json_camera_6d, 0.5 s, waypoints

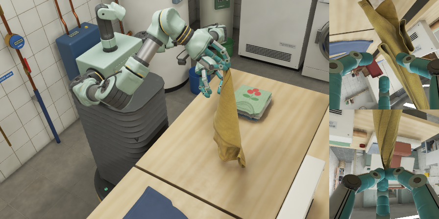R 199 -147 1079, 81 54 22, 47 -83 29, 0, tips 0 -6 147, 7 5 146, -7 1 147. L 193 -70 1334, 19 95 -24, 98 -18 7, 40, tips 0 28 146, 24 -14 146, -24 -14 146. Base. Camera 1900, -9 -75 -65
{"right": {"position": [0.199, -0.147, 1.079], "rotation": [-0.338, 0.131, 0.932, 0.475, -0.831, 0.289], "gripper": 0.000, "thumb": [0.000, -0.006, 0.147], "index": [0.007, 0.005, 0.146], "middle": [-0.007, 0.001, 0.147]}, "left": {"position": [0.193, -0.070, 1.334], "rotation": [-0.022, 0.253, 0.967, 0.982, -0.179, 0.069], "gripper": 0.040, "thumb": [0.000, 0.028, 0.146], "index": [0.024, -0.014, 0.146], "middle": [-0.024, -0.014, 0.146]}, "base": [0.000, 0.000, 0.000]}

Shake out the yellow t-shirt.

{"right": {"position": [0.199, -0.146, 1.079], "rotation": [-0.338, 0.131, 0.932, 0.474, -0.831, 0.289], "gripper": 0.035, "thumb": [0.000, 0.021, 0.129], "index": [-0.023, -0.013, 0.121], "middle": [0.025, -0.015, 0.119]}, "left": {"position": [0.198, -0.026, 1.315], "rotation": [0.017, 0.261, 0.965, 0.990, -0.140, 0.020], "gripper": 0.041, "thumb": [0.000, 0.029, 0.147], "index": [0.025, -0.015, 0.147], "middle": [-0.025, -0.015, 0.147]}, "base": [0.000, 0.000, 0.000]}
